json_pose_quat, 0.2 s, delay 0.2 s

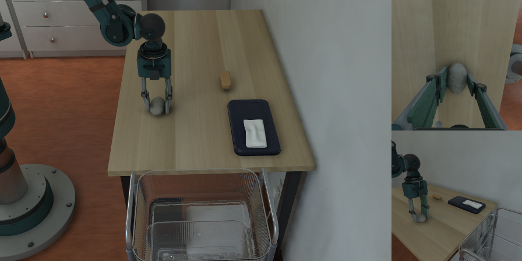R 597 448 26, 0 0 -100, -71 -70 0, 55. Camera 1450 -285 940, -49 54 -68, 74 68 1
{"arm": {"position": [0.597, 0.448, 0.026], "rotation": [0.000, -0.923, 0.385, -0.001], "gripper": 0.055}}

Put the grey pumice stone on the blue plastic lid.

{"arm": {"position": [0.598, 0.449, 0.050], "rotation": [0.000, -0.923, 0.385, 0.000], "gripper": 0.045}}
